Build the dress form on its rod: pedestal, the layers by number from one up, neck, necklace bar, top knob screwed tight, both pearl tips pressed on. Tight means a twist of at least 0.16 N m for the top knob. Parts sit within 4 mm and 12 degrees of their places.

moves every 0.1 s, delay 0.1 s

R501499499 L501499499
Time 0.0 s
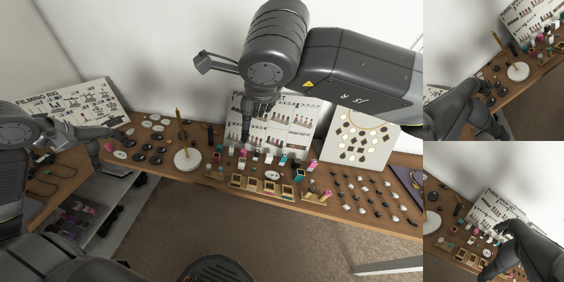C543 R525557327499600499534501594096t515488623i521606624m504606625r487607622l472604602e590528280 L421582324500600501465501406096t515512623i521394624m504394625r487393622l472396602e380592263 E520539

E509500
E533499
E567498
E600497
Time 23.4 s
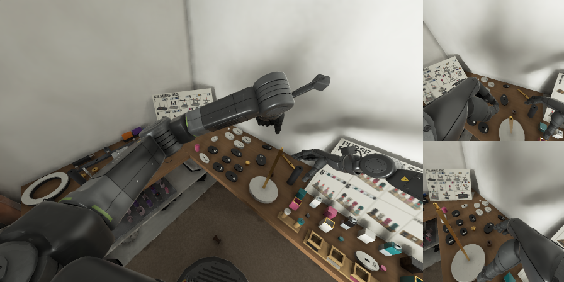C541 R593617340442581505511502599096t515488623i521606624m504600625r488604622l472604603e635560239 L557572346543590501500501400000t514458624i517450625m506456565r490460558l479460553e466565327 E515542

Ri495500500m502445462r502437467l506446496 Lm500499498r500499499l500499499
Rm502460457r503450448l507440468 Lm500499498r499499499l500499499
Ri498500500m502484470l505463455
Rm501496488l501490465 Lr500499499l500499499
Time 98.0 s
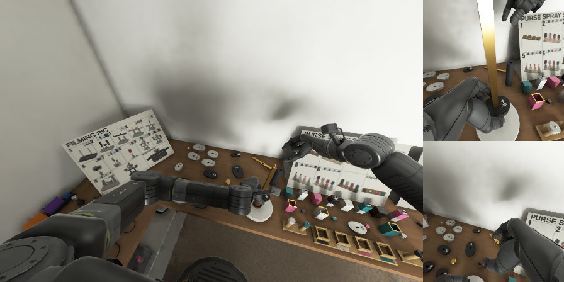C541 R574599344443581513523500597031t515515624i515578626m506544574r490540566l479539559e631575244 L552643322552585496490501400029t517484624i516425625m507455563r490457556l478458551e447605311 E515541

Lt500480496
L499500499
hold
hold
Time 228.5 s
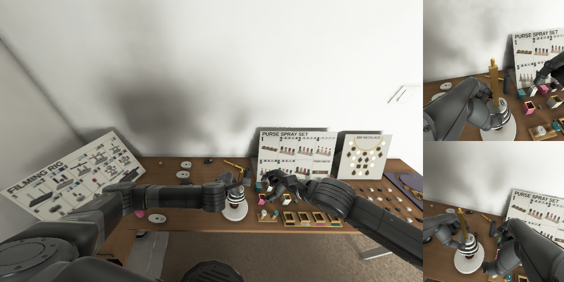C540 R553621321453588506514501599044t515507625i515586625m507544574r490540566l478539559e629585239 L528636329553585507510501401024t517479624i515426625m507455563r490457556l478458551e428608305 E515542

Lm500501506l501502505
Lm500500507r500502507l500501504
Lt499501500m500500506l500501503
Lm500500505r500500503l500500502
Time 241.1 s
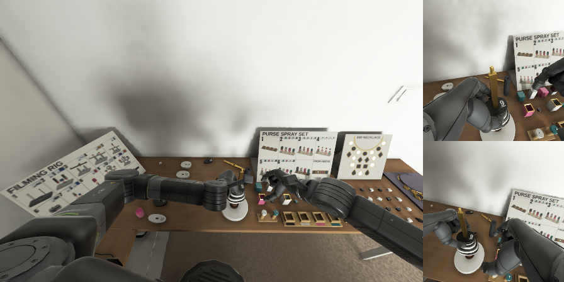C540 R553621321453588506514501599044t515507625i515586625m507544574r490540566l478539559e629585239 L529633330553585508513501401026t516482624i515426625m507455563r490457556l478458551e429601312 E515542

Lt500502500i500499500
Lt500502500i500498500
Lt500503500i500497500
L499499499t500508500i500491500m500501504r500500503l501502502
Lt500506500m500501506r500501504l500501502
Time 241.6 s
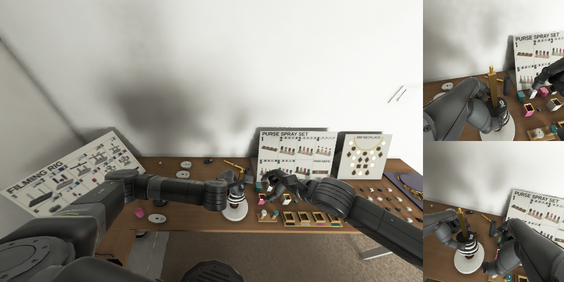C541 R553621321453588506514501599044t515507625i515586625m507544574r490540566l478539559e629585239 L529633329553585508513501401033t515487624i515421625m507455563r490457557l478459551e429601312 E515542

Lm500500506r500502507l500502506
Lm500500506l500500504
Lm499500505r500500503l500500502
Lm499501504r500500502l500500502
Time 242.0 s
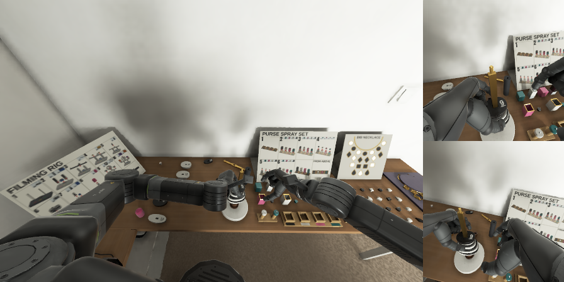C541 R553621321453588506514501599044t515507625i515586625m507544574r490540566l478539559e629585239 L529633329553585508513501401039t515490624i515416625m506456572r490459563l478460556e429601312 E515542

Lr500500502
hold
L494494499m500500501r500500502l501500501
L484486498
L470480500
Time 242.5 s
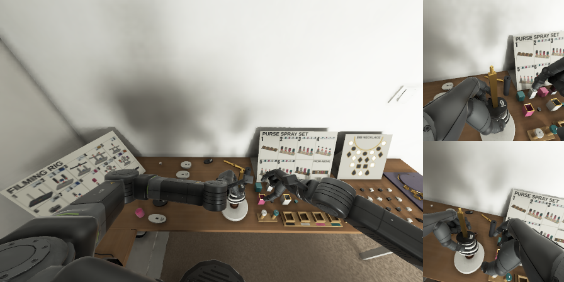C541 R553621321453588506514501599044t515507625i515586625m507544574r490540566l478539559e629585239 L528632329553585508513501401039t515491624i515416625m506457574r490459566l478460558e427600312 E515542

L455479505501501500500l500501501e454477496
L447483513500502500500e443470491
L447488524500503500500e441466486
L450493534500503500500e447465483
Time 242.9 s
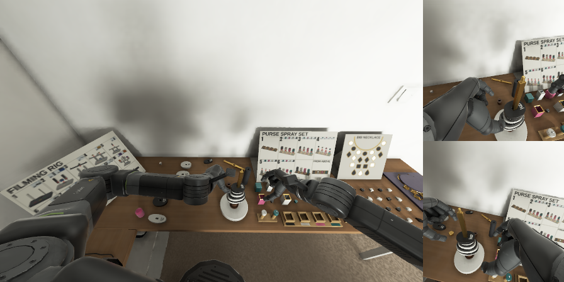C540 R553621321453588506514501599044t515507625i515586625m507544574r490540566l478539559e629585239 L511625333553585507511502401039t515491624i515416625m506457574r490459566l479461559e407590309 E515541

L455496541500503500500
L458501545500503500500
L460505546500503500500
L462511546500503500500
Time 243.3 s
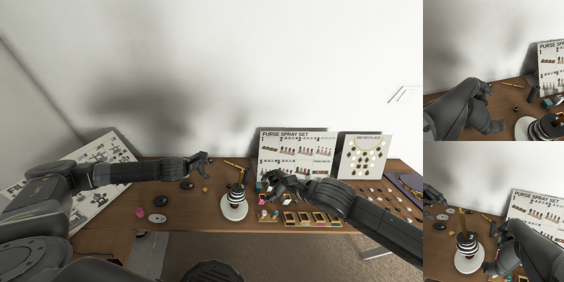C540 R553621321453588506514501599044t515507625i515586625m507544574r490540566l478539559e629585239 L491625352553585505506501400039t515491624i515416625m506457574r490459566l478461560e393579302 E515542

L464517546500503500500
L466523546500503500500
L467526545501503500500e501495503
L469529542501503500500
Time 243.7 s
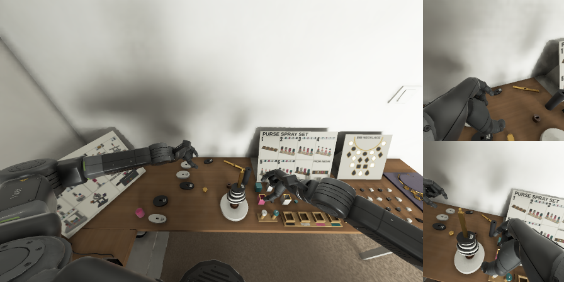C541 R553621321453588506514501599044t515507625i515586625m507544574r490540566l478539559e629585239 L477634370553585502502501400039t515491624i515416625m506457574r490459566l478461560e390576301 E515542

L469532538500503500500
L470534533500503500500
R500499499 L473532528
L475531523501502500500
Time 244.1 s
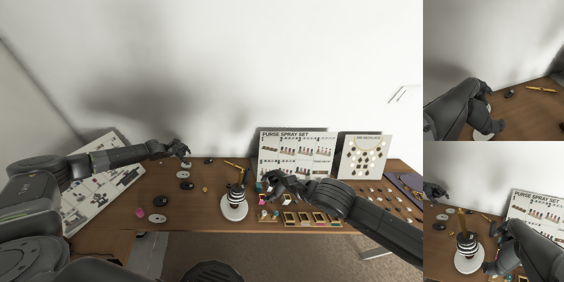C541 R553621321453588506514501599044t515507625i515586625m507544574r490540566l478539559e629585239 L466647384553585500498501400039t515491624i515416625m506457574r490459566l478461560e394576305 E515542

L477530520e514514507
L476531518501502501500e514529499
L477533514500502501500e516539494
L479530509500502500500e516534495
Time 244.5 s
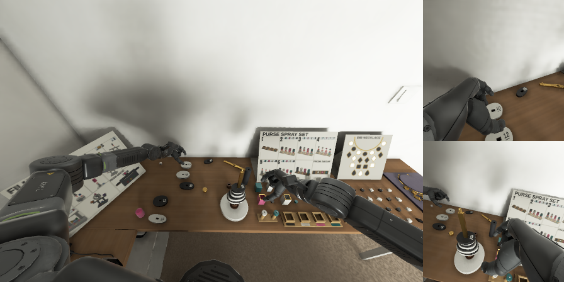C541 R553621321453588506514501599044t515507625i515586625m507544574r490540566l478539559e629585239 L457658391553585499495501400039t515491624i515416625m506457574r490459566l478461560e400585306 E515541

L484523505
L491512502
hold
hold
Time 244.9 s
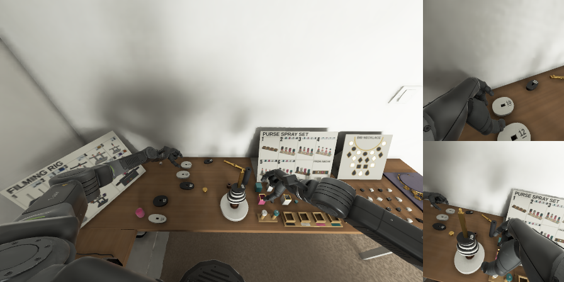C541 R553621321453588506514501599044t515507625i515586625m507544574r490540566l478539559e629585239 L452666393553585498494501400039t515491624i515416625m506457574r490459566l478461560e404592305 E515542

hold
hold
hold
hold
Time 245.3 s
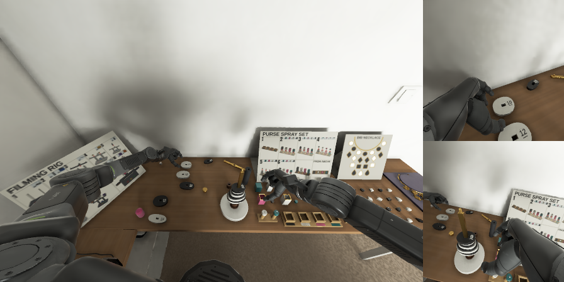C541 R553621321453588506514501599044t515507625i515586625m507544574r490540566l478539559e629585239 L452666393553585498494501400039t515491624i515416625m506457574r490459566l478461560e404591305 E515542

hold
hold
L501498499
hold
hold
L501499499
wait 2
L508505501500502500500
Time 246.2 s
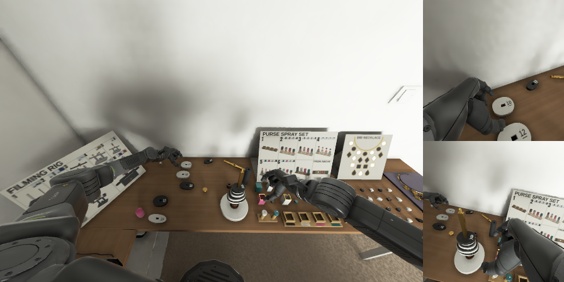C541 R553621321453588506514501599044t515507625i515586625m507544574r490540566l478539559e629585239 L452666393553585498494501400039t515491624i515416625m506457574r490459566l478461560e404591305 E515542

L515512505
L518519506500502500500
L515521506501502501500
L509520503
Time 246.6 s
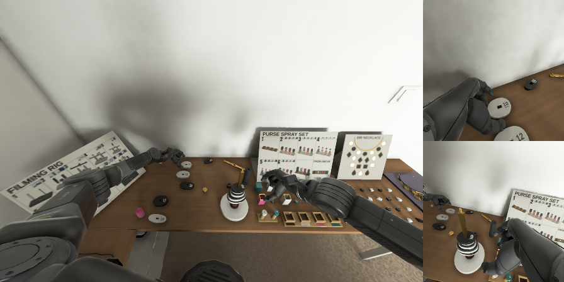C541 R553621321453588506514501599044t515507625i515586625m507544574r490540566l478539559e629585239 L457672395553585496491501400039t515491624i515416625m506457574r490459566l478461560e414597307 E515542

L504516501
L500509500500500500500
hold
hold
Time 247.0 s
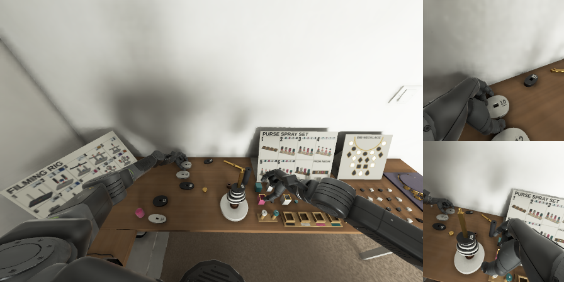C541 R553621321453588506514501599044t515507625i515586625m507544574r490540566l478539559e629585239 L459678396553585496490502401039t516491624i515416625m506457574r490459566l478461560e419601308 E515542

hold
Lt499500500
Lt499497500i500503500
Lt499495500i500505500
Li500505500
Lt499495500i500505500
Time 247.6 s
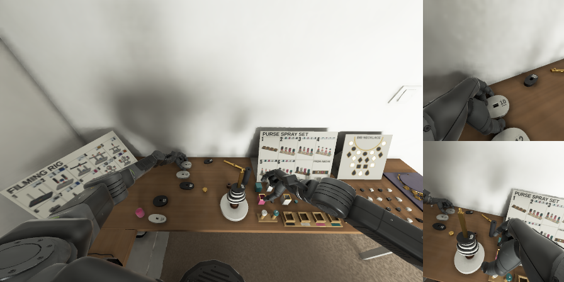C541 R553621321453588506514501599044t515507625i515586625m507544574r490540566l478539559e629585239 L459678396553585496490501400036t515489624i515419625m506457574r490459566l478461560e419601308 E515542

Li500505500
Lt499496500i500505500
Lt500498500i501503500
Lt500490499i501510499m500500498r500500498l500499498
L500497499t501482497i502517497m501500497r500500497l501500497
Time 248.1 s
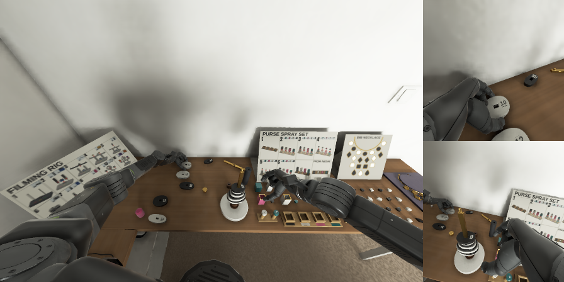C541 R553621321453588506514501599044t515507625i515586625m507544574r490540566l478539559e629585239 L459678396553585496490501400032t516487624i515423625m506457574r490459566l478461559e419601308 E515542

L501486498500499500500t501479497i502519496m501500497l501499497
L503472497t501478496i502521495m500500497r500500497l501499497
L508460491501498500500m500500497r500500497
L514455484m500500497l500500498e461454504
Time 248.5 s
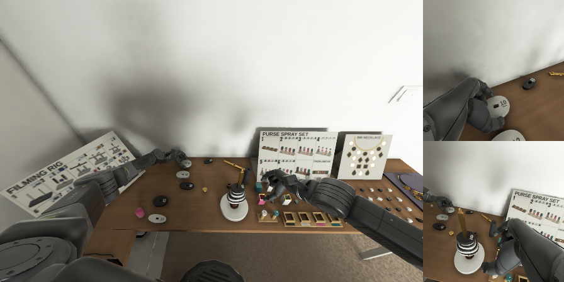C541 R553621321453588506514501599044t515507625i515586625m507544574r490540566l478539559e629585238 L460669395552585497492502400030t515485624i515424625m506457570r490459562l479460555e410594307 E515542

L517458479500498500500m500500497r500500497l500500498e469451507
L518464478499498499500e478462503
L519468479499498499500m500500497r500500497l500499498e483481495
L521468477499498499500
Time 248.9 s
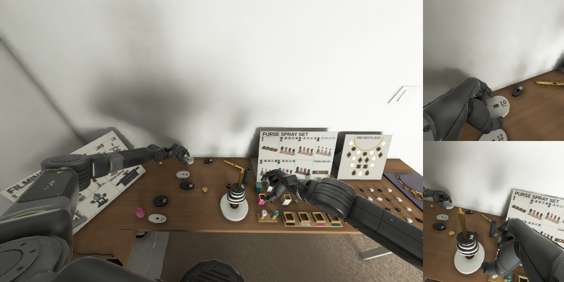C541 R553621321453588506514501599044t515507625i515586625m507544574r490540566l478539559e629585239 L467655387552585498494502400030t515485624i515424625m506457566r491459559l479460553e400579308 E515542

L525463473499497499500m500500497r499499498l500499498
L529460468500497500500
L531458466500497500500
L532461465500497500500m500498499r500499499
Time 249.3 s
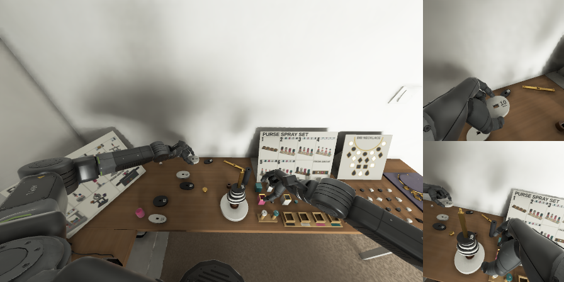C541 R553621321453588506514501599044t515507625i515586625m507544574r490540566l478539559e629585239 L479638374553585501499502400030t515485624i515424625m506457563r490459557l478459551e394579304 E515542

L533465464500497500500
L534466464500497500500
L535465464500497499500e508500508
L534464464500497499500e512499512
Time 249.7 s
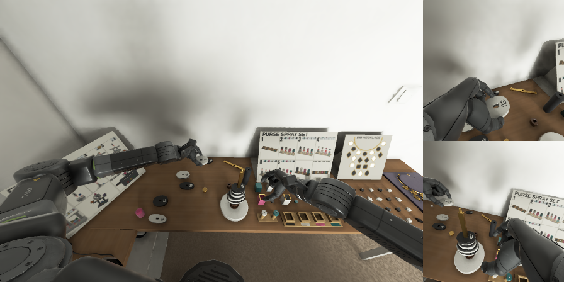C541 R553621321453588506514501599044t515507625i515586625m507544574r490540566l478539559e629585239 L491626362553585503503502400031t515485624i515424625m506455563r490458556l478459551e395579304 E515541

L534465464500497500500
L534465463
L534464464499498500500
L533463465499497500500
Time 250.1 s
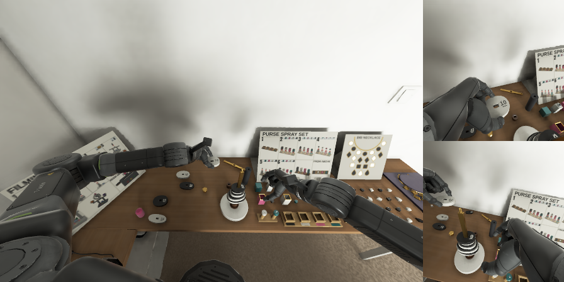C541 R553621321453588506514501599044t515507625i515586625m507544574r490540566l478539559e629585239 L506610346553585506508502400031t515485624i515424625m506455563r490458556l478459551e403580311 E515542

L533463465500497500500e541498526
L529467469500498500500
L522474476500498500500
L513483484
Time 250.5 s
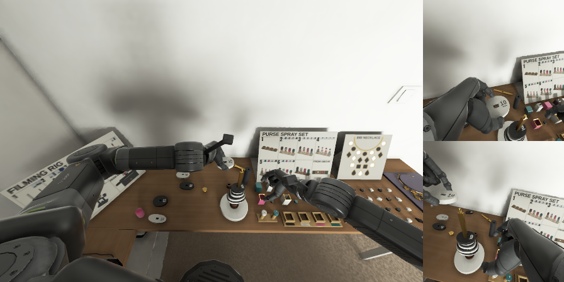C541 R552621321453588506514501599044t515507625i515586625m507544574r490540566l478539559e629585239 L516599335553585508512502401031t515485624i515424625m506455563r490458556l478459551e417580320 E515542

hold
L500497497
hold
L499499499
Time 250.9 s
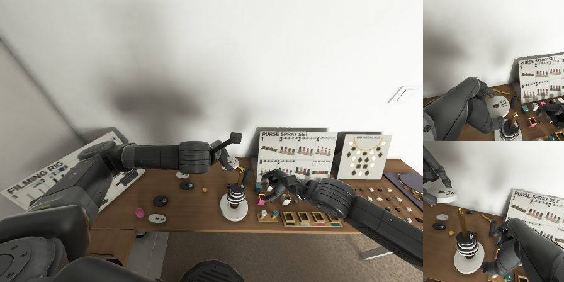C541 R553621321453588506514501599044t515507625i515586625m507544574r490540566l478539559e629585239 L517598334553585508512502401031t515485624i515424625m506455563r490458556l478459551e421579321 E515542

hold
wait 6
L498500499
hold
hold
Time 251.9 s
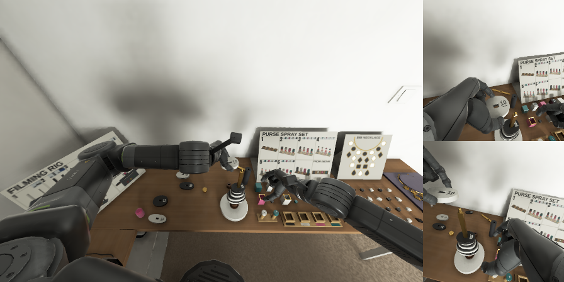C541 R553621321453588506514501599044t515507625i515586625m507544574r490540566l478539559e629585239 L516598334553585508512502401031t515485624i515424625m506455563r490458556l478459551e420580321 E515542

hold
L508499496
L517499493500501500500
L525500490
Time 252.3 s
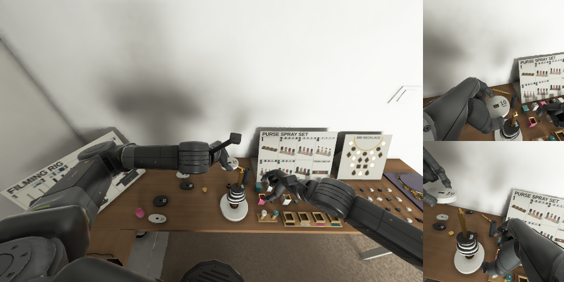C541 R553621321453588506514501599044t515507625i515586625m507544574r490540566l478539559e629585239 L518598333553585507511502401031t515485624i515424625m506455563r490458556l478459551e424580322 E515542

L526500491500501500500e530501508
L521502492
L513502494
L505505496
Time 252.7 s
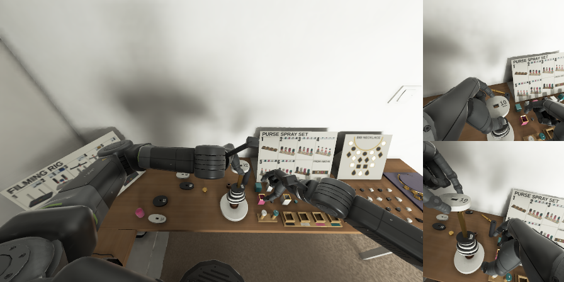C541 R552621321453588506514501599044t515507625i515586625m507544574r490540566l478539559e628585239 L527599330552585507510502401031t515485624i515424625m506455563r490458556l478459551e433581324 E515542

L500507498
L499509499
L499508500
L499504499
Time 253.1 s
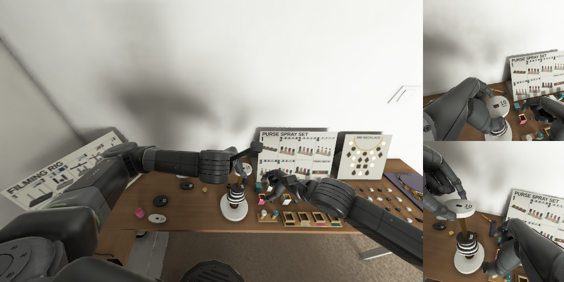C541 R552621321453588506514501599044t515507625i515586625m507544574r490540566l478539559e629585239 L529602330553585507510502401031t515485624i515424625m506455563r490458556l478459551e434583323 E515542

hold
L499499499
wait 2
L498500499
L498501499
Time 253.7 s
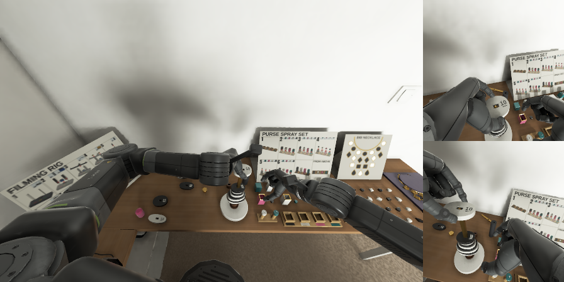C541 R552621321453588506514501599044t515507625i515586625m507544574r490540566l478539559e629585239 L529603330553585507510502401031t515485624i515424625m506455563r490458556l478459551e433584323 E515542

L498502499
L498503499
L499506500
L499509500
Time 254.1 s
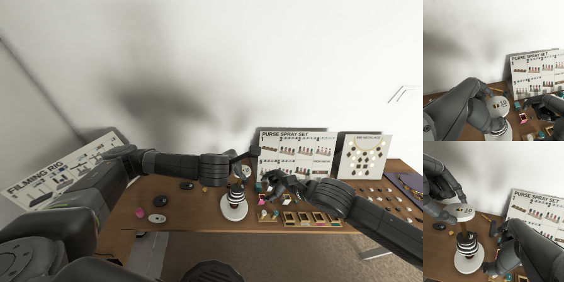C541 R552621321453588506514501599044t515507625i515586625m507544574r490540566l478539559e629585239 L528606330553585507510502401031t515485624i515424625m506455563r490458556l478459551e432585322 E515542

L499517499
L498524499e494509494
L498536498e492514492
L498541498e492517489
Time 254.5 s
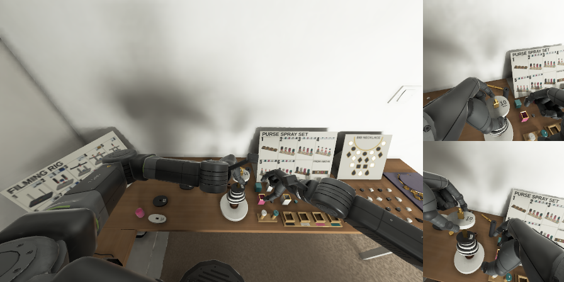C541 R552621321453588506514501599044t515507625i515586625m507544574r490540566l478539559e629585239 L528614330553585507510502401031t515485624i515424625m506455563r490458556l478459551e430589320 E515541

L499543498e494519488
L499535499
L499526499
L500515499
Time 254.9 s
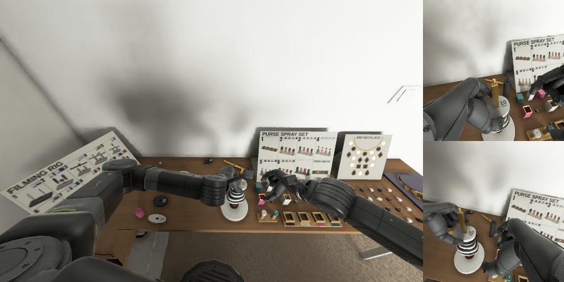C541 R552621321453588506514501599044t515507625i515586625m507544574r490540566l478539559e629585239 L528629329553585507510502401031t516485624i515424625m506455563r490458556l478459551e429595316 E515542

L500507499
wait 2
L499501499t501484498i501516498r500499499
Lt500495500i500505500r500499500
Lt500501500i500499500r500501500
